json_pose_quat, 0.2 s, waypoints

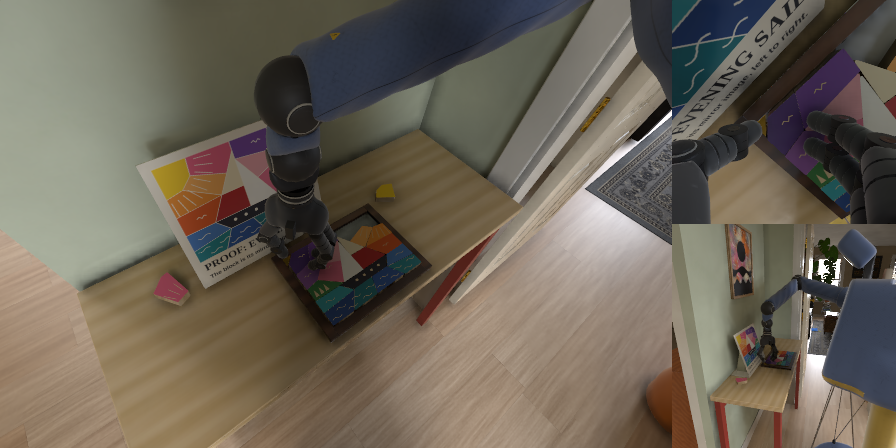R 607 26 47, -1 0 -100, -43 -90 1, 45, tips 0 -35 176, 15 33 178, -15 33 178. Base. Camera 249 84 629, 57 -21 -80, -26 -96 7
{"arm": {"position": [0.607, 0.026, 0.047], "rotation": [0.002, 0.976, -0.219, -0.004], "gripper": 0.045, "thumb": [0.000, -0.035, 0.176], "index": [0.015, 0.033, 0.178], "middle": [-0.015, 0.033, 0.178]}, "base": [0.000, 0.000, 0.000]}

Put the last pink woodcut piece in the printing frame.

{"arm": {"position": [0.605, 0.027, 0.064], "rotation": [0.002, 0.975, -0.223, 0.000], "gripper": 0.073, "thumb": [0.000, -0.051, 0.176], "index": [0.015, 0.050, 0.178], "middle": [-0.015, 0.050, 0.178]}}
